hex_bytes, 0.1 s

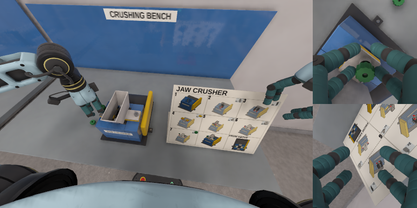R 355 236 174, 1 100 0, -42 0 91, 36, tips 19 -26 131, 19 26 131, -19 26 131, -19 -26 131. L -253 363 248, 0 100 1, -55 0 83, 11, tips 19 14 130, 19 -13 129, -19 -20 131, -19 20 131. Camera 551, 0 79 61, 100 0 0

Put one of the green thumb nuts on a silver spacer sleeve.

800800800800800800AB98008008008008008008008008008008008007FC80F8058028008C6DB180085382480078483580078C83F80086D835
